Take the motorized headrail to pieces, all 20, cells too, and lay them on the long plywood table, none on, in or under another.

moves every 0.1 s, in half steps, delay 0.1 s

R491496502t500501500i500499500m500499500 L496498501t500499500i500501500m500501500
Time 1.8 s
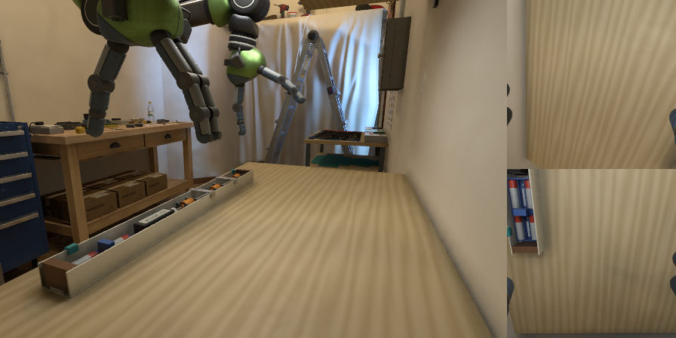C513 R470501329500600500596500472126t500425646i512574647m488574647e406414336 L508500410546588487416548524126t500575645i512426647m488426647e414443437

R493502504499504498500t500509500i500491500m500491500e495510503 L494500507498496500500t500491500i500509500m500509500
R496510509496510493500t500512500i500488500m500488500e486536509 L490506514496488499500t500488500i500512500m500512500
R498526518490520489500t500511500i500489500m500489500e465564516 L487512530494476499500t500489500i500511500m500511500
R500538527485530484500t500510499i500490499m500490499e462572522 L481518543492466498500t500489500i500511500m500511500
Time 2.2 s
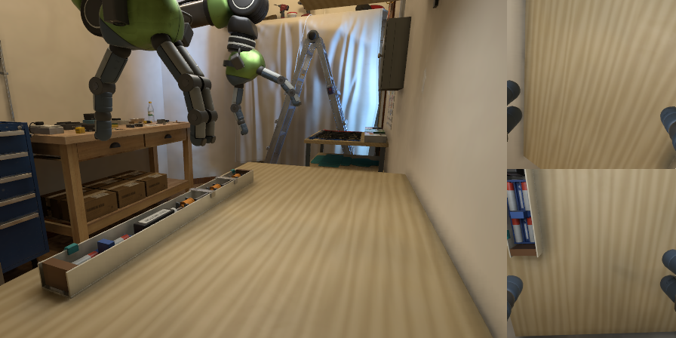C513 R471502330502600498595497468109t500436646i512562647m488562647e404419337 L507501412547588488415548519110t500564646i512437647m488437647e412445438

R498546534484536482500t500511500i500489500m500489500 L475522554492458498500t500489500i500511500m500511500
R497548538484542482500t500511500i500489500m500489500 L469526558490452500500t500489500i500511500m500511500
R490546541486544482500t500512500i500488500m500488500 L467526560489450502500t500489500i500511500m500511500
R486544542488546483500t500511500i500489500m500489500 L463526559489450502500t500489500i500511500m500511500
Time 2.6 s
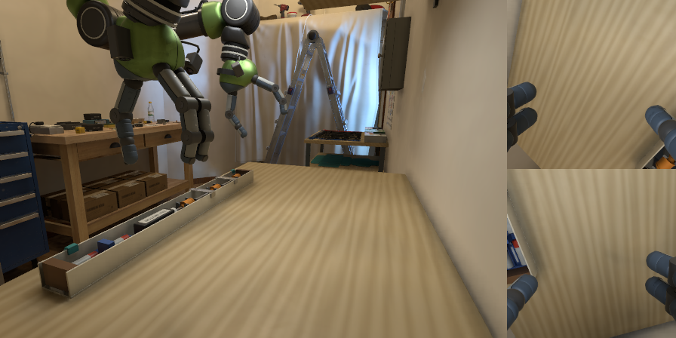C513 R471511337511598486583483446080t500451646i512548647m488548647e396431342 L503506422549587497413549491081t500550646i512452647m488452647e406450443

R479540544490546483500t500511500i500489500m500489500 L459524558489452503500t500489500i500511500m500511500
R473536545492546484500t500511500i500488500m500488500 L456524555489452503500t500489500i500511500m500511500
R466532547496548485500t500512500i500488500m500488500 L452522552488452505500t500489500i500512500m500512500
R459528550497548485500t500512500i500488500m500488500 L450522552488452505500t500488500i500512500m500512500
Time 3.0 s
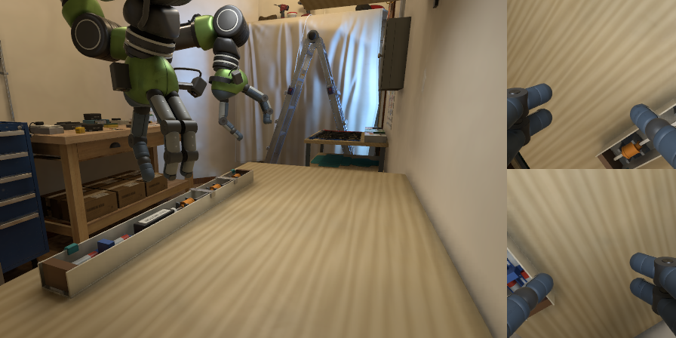C513 R468517343514597478566474430056t500463646i512536647m488536647e386443346 L497509430547588503417546468058t500538646i512463647m488463647e399455447

R453526550501548488500t500512500i500488500m500488500 L447520549488452507500t500488500i500512500m500512500
R448522553503548488500t500504499i500496499m500496499 L444520546488452507500t500496499i500503499m500503499
R442518554506550491500t500513496i500490497m500490497 L440518543487452509500t500487497i500510498m500510498
R435512554508550492500t500504499i500497499m500497499 L439518541487452509500t500497499i500502499m500502499
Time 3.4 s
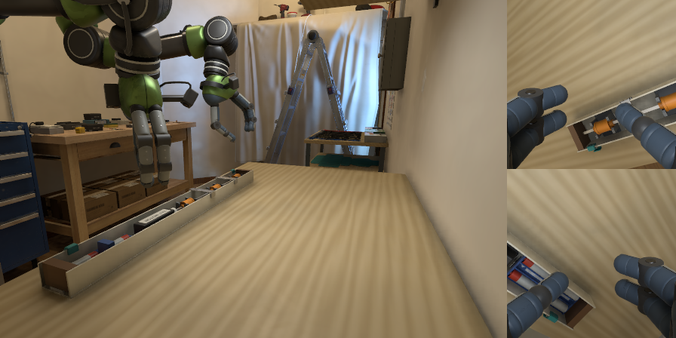C513 R460521351514596475543471414035t500474645i512526646m488526646e373453349 L488513438542590510428540443038t500527645i512473646m488473646e391460451

R431508555512548493500t500512497i500491498m500491498 L437514540487452511500t500488497i500509498m500509498
R427504556514548495500t500498502i500500502m500500502 L434514535487452511500t500501501i500501501m500501501
R422500559517548498500t500506499i500496500m500496500 L432512533487452511500t500494499i500505500m500505500
R417494560519548498500t500495502i500503501m500503501 L429512528487454513500t500487496i500510498m500510498
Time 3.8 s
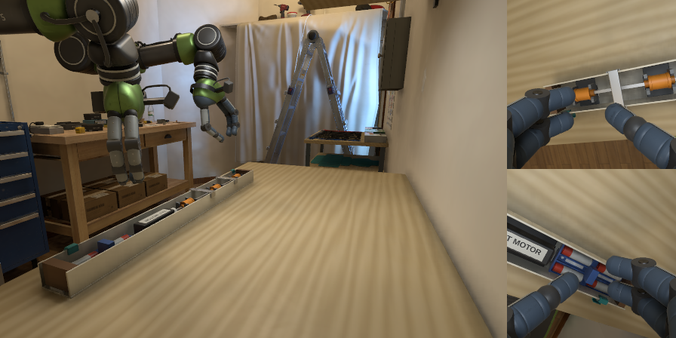C513 R449522361510597478517477404024t500480644i512521646m488521646e359460351 L478516444533593513444531423026t500521644i512478646m488478646e383463454

R413490561520546501500 L428508526487454513500t500503502i500499501m500499501
R411484561522544503500i500503501m500503501 L427506521486454515500t500507502
R409480560524542504500 L425504519486454515500
R407474562525542506500 L424502517484454515500t500505501
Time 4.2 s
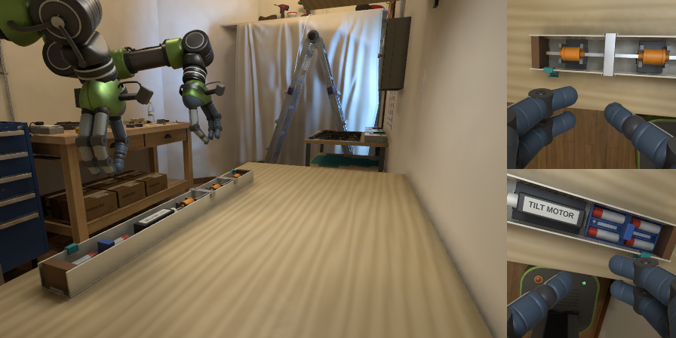C513 R435520371505599488492488401030t500476645i512523647m488523647e344465351 L466517448522597513464520409027t500522645i512478647m488478647e374465455

R417474554523538506500 L423500512484456517500
R432476543519530505500 L422498508484456517500
R454482528514520503500 L423496504483456519500
R474490514 L424494500483458519500
